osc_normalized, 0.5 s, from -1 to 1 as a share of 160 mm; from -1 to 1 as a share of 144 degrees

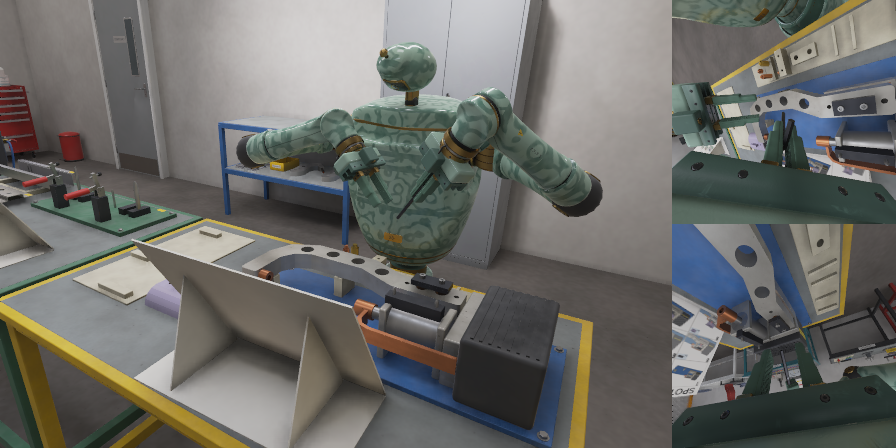R 428 76 251, 18 68 -71, -97 26 0, 32. L 460 174 288, -15 -55 -82, 47 69 -55, 5. Base. Camera 1276 456 545, -81 -47 -36, -51 86 2

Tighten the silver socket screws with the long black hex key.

[0.000, 0.000, 0.000, 0.000, 0.000, 0.000, 0.42, 0.081, 0.118, -0.178, 0.100, -0.112, -0.188, 1.00, 0.000, 0.000, 0.000]
